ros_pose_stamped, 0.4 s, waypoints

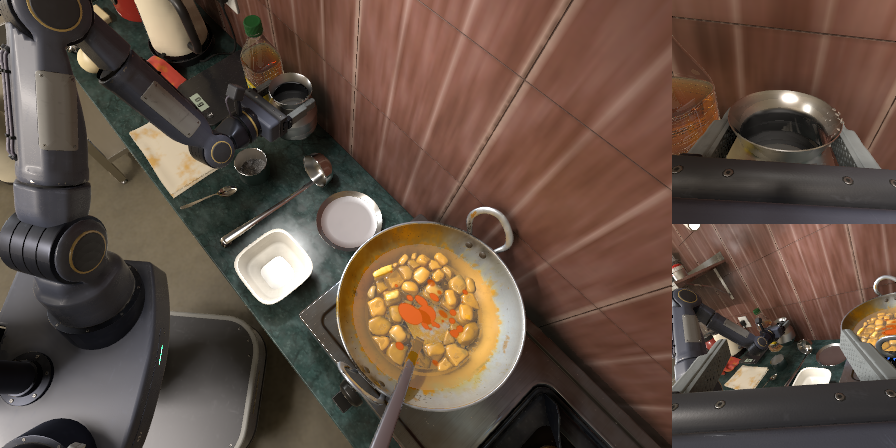R 348 -60 427, 21 97 -7, 92 -22 -33, 110. L 376 612 165, 60 78 -15, 79 -61 -1, 84. Camera 520 28 841, -4 39 -92, 100 8 0
right_pose: {position: {x: 0.3481, y: -0.0603, z: 0.4267}, orientation: {x: -0.639, y: -0.358, z: -0.452, w: 0.510}}
right_gripper: {position: 0.1100}
left_pose: {position: {x: 0.3756, y: 0.6120, z: 0.1654}, orientation: {x: -0.680, y: -0.333, z: -0.585, w: 0.290}}
left_gripper: {position: 0.0843}

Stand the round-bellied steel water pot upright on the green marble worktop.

right_pose: {position: {x: 0.3479, y: -0.0606, z: 0.4267}, orientation: {x: -0.638, y: -0.358, z: -0.453, w: 0.510}}
left_pose: {position: {x: 0.3754, y: 0.6145, z: 0.1180}, orientation: {x: -0.681, y: -0.333, z: -0.585, w: 0.290}}
left_gripper: {position: 0.0767}
